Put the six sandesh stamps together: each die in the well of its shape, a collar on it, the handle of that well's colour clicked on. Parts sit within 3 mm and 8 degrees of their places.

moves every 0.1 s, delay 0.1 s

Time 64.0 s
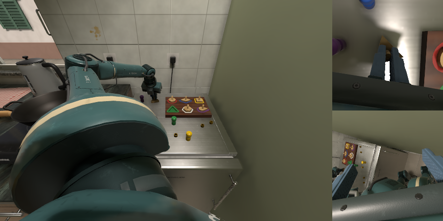C538 R564476199537574556543540419110e537494121 L480610421508594533597500476009e432536345 E560538

L530480468500508500500
L533486466500508500500
L534492464499508500500
L534497465499507500500
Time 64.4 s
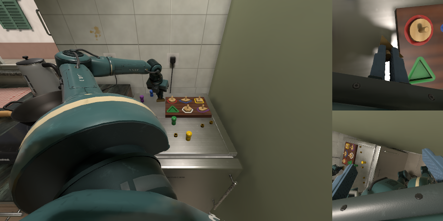C538 R564476199537574556543540419110e537494121 L492601409511594532594500466009e429533343 E560538

L531503467499507500500
L527507471500506500500
L519511480500505500500
L511512489
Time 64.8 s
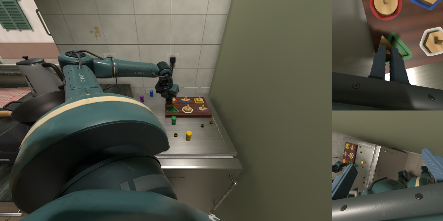C538 R564476199537574556543540419110e537494121 L504601395514594531590501457009e431534345 E560538

L504508496499502499500
hold
L499500500500500500500
L500500500
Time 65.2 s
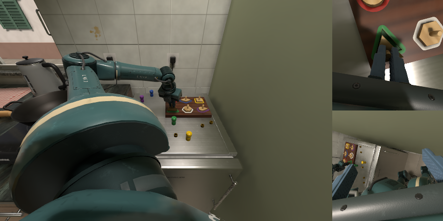C538 R564476199537574556543540419110e537494121 L507605392516594530589500454009e432535345 E560538

hold
L501500501
L502500504
L503502507500501500500
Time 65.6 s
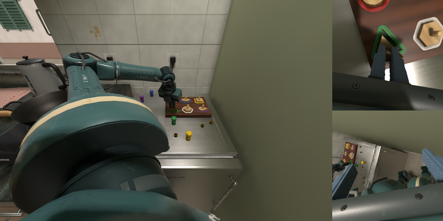C538 R564476199537574556543540419110e537494121 L507605392515594530589500454009e432535346 E560538

L502505506
L501509502
L500511500
L500510500
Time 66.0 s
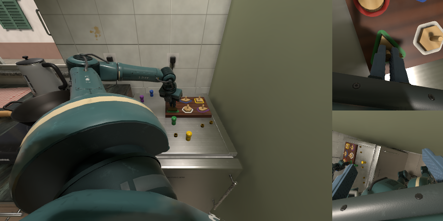C538 R564476199537574556543540419110e537494121 L508607394516594530588500453009e433537347 E560538

L500506500
hold
L500502500
hold
L500500500
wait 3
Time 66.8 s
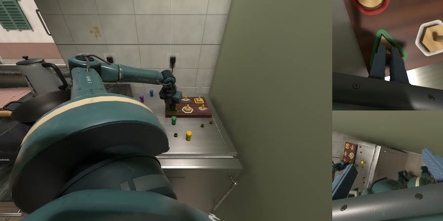C538 R564476199537574556543540419110e537494121 L508609394516594530588500453009e434537347 E560538

L500500500500500500529
L500501500
hold
hold
hold
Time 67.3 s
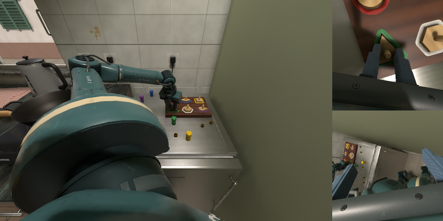C538 R564476199537574556543540419110e537494121 L508609394516594530588500453024e434537347 E560538

hold
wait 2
L500499500
L502491499
L506481497
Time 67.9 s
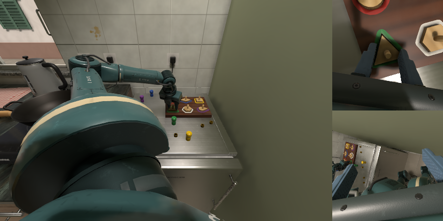C538 R564476199537574556543540419110e537494121 L508609394516594530588500453038e434537347 E560538

L518477490
L532478483
L542485478
L545493476
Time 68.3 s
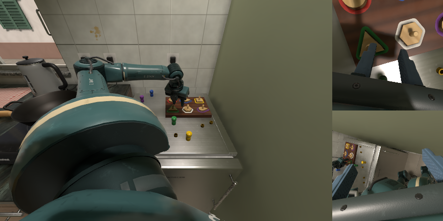C538 R564476199537574556543540419110e537494121 L518600389516594530588500453038e437540349 E560538

L546500475
L546504476
L546507476
L545510476
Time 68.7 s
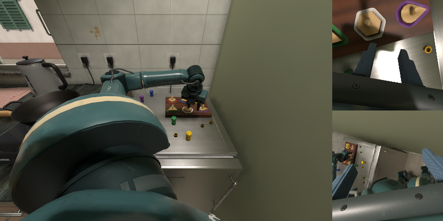C538 R564476199537574556543540419110e537494121 L537600379516594530588500453038e452552354 E560538

L542512478
L539512481e538515501
L530512486
L520510491
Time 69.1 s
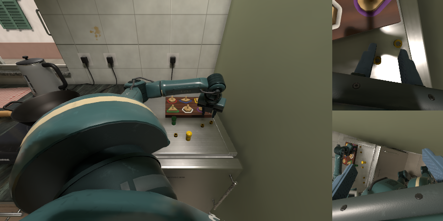C538 R564476199537574556543540419110e537494121 L554604370516594530588500453038e469561356 E560538

L509507496
L503503499
hold
L500500500
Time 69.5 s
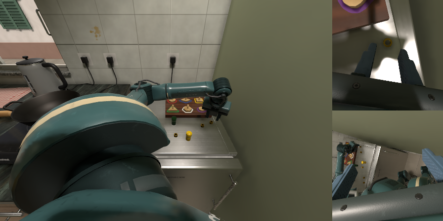C538 R564476199537574556543540419110e537494121 L558607368516594530588500453038e475563355 E560538

hold
L501505502
L502513505
L503520506
L504521507
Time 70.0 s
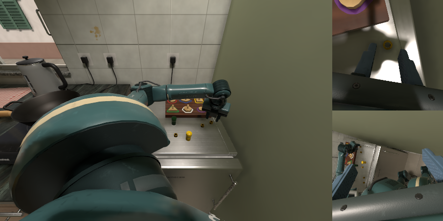C538 R564476199537574556543540419110e537494121 L558609369516594530588500453038e475564355 E560538

L503518506
L502513504
L501507502
hold
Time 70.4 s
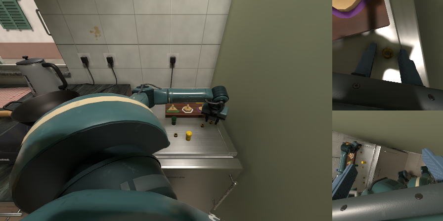C538 R564476199537574556543540419110e537494121 L560617372516594530588500453038e476566354 E560538

hold
L500499500500500500462
hold
hold
L500500500
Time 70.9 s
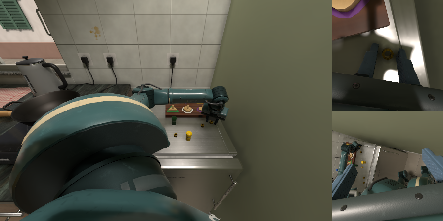C538 R564476199537574556543540419110e537494121 L560617372516594530588500453027e476566354 E560538

hold
hold
hold
L500491502
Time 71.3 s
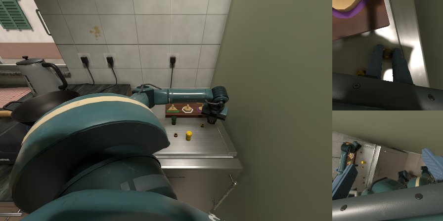C538 R564476199537574556543540419110e537494121 L560617372516594530588500453017e476566354 E560538

L499479506
L497467517
L494463529
L491467540
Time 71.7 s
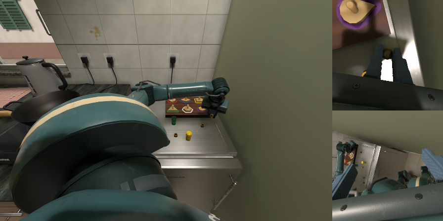C538 R564476199537574556543540419110e537494121 L559608377516594530588500453017e476564355 E560538

L490474547
L490482551
L490488552
L490496551
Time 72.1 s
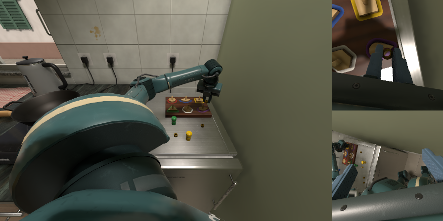C538 R564476199537574556543540419110e537494121 L555598396516594529588500453017e476559357 E560538

L490502548
L492509536
L496512522
L499510510
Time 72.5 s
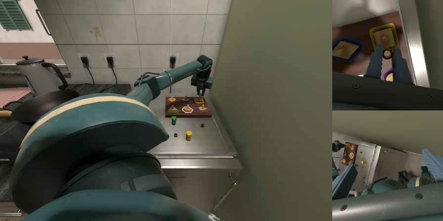C538 R564476199537574556543540419110e537494121 L551599414516594529588500453017e480557357 E560538

hold
hold
hold
L502501505
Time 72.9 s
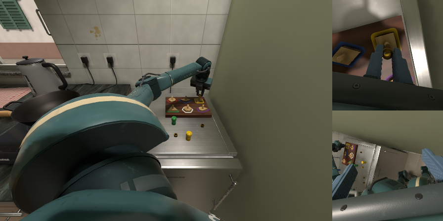C538 R564476199537574556543540419110e537494121 L551601415516594530588500453017e481558356 E560538

L504502509
L504503507
L502503503
L500506500
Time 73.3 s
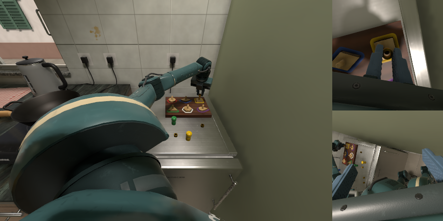C538 R564476199537574556543540419110e537494121 L552602418516594530588500453017e484557356 E560538

L500509500
L500511500
L500512500
L500513500
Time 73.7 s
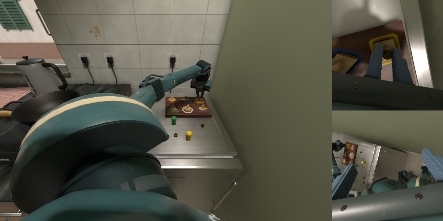C538 R564476199537574556543540419110e537494121 L552606418516594530588500453017e484559356 E560538

L500512500
L500507500
hold
hold
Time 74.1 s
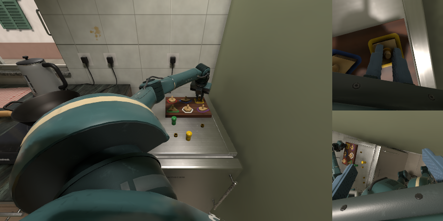C538 R564476199537574556543540419110e537494121 L553609418516594530588500453017e485560356 E560538

L499502500500500500521
hold
hold
hold
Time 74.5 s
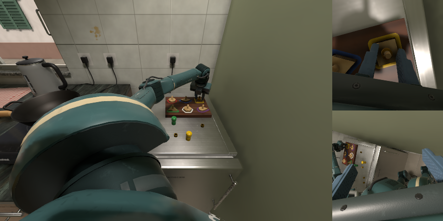C538 R564476199537574556543540419110e537494121 L552609418516594530588500453035e484560355 E560538

hold
L500499500
L500497500
L498489496
L494481490499500501500
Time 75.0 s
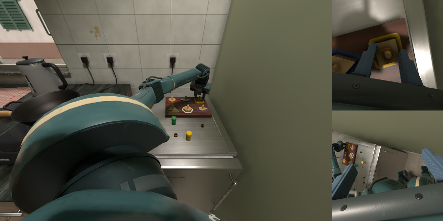C538 R564476199537574556543540419110e537494121 L552609418516594530588500453038e484560355 E560538

L486478477497500501500
L479480465496500502500
L474486457496500502500
L472492454495500502500
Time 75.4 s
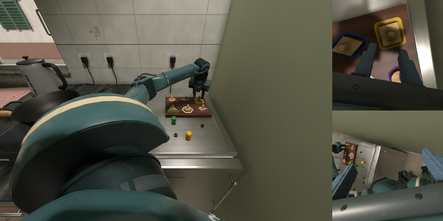C538 R564476199537574556543540419110e537494121 L547601409514595527588500453038e474558357 E560538

L471498453495500502500
L472500453495500503500
L472502453495500503500
L472504453495500502500
